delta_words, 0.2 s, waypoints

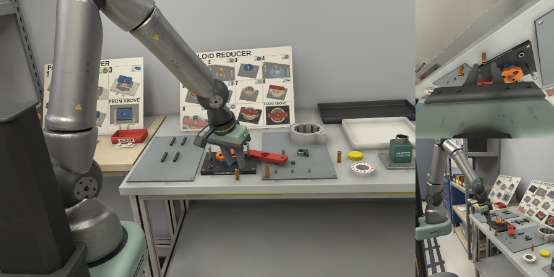R 32 468 936, 20 95 25, -79 0 62, 29. Base. Camera 518, -4 39 92, 100 10 0

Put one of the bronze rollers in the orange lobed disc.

R down 12 tipaway 0 B500500500
